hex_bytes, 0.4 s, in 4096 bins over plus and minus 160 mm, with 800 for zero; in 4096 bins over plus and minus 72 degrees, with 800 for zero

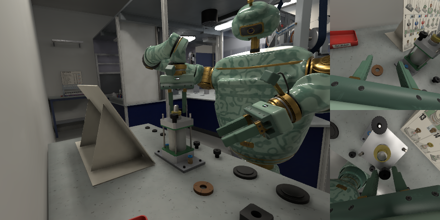R 40 110 605, 0 100 -1, -100 0 6, 32. L 134 139 393, -89 44 10, 12 0 99, 57. Base. Camera 1125, -1 18 98, 100 5 0

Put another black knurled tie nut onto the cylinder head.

8037F36F77FC8057D6B538008008008008008007C7800800800
